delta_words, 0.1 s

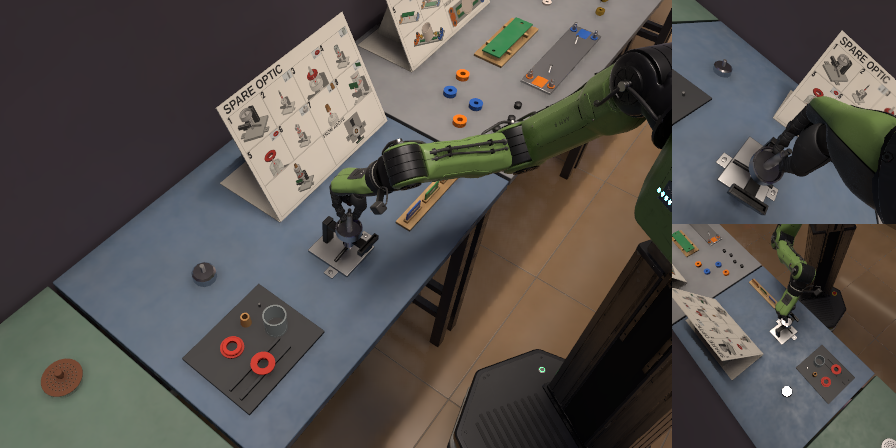R 25 1016 802, 0 100 0, -83 0 56, 0, tips 6 37 124, 23 53 126, 7 45 70, -10 41 62. Base. Camera 1157, 0 79 61, 100 0 0

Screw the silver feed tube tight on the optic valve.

R down 1 away 1 tipaway 0t512510497i497490495m500500499r500500500
